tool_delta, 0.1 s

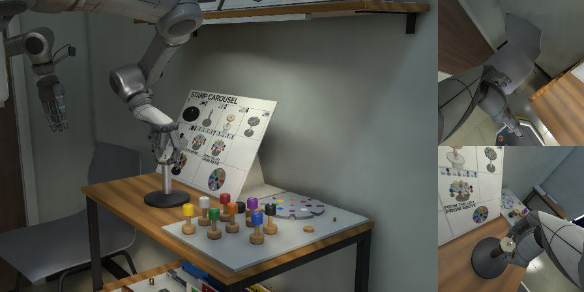R -151 315 1263, 0 100 0, 84 0 -54, 30, tips 15 29 134, 26 76 136, 7 74 135, -11 47 60. L -468 235 1435, 37 86 -34, 37 -47 -80, 104, tips 9 10 133, 25 -112 135, 6 -113 135, -11 -113 131. Base. Camera 1238, 0 22 98, 100 1 0

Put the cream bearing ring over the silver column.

R499500504500500500485t500510498i499494499m499495498r500499500 L500500500r500500500 B500500500
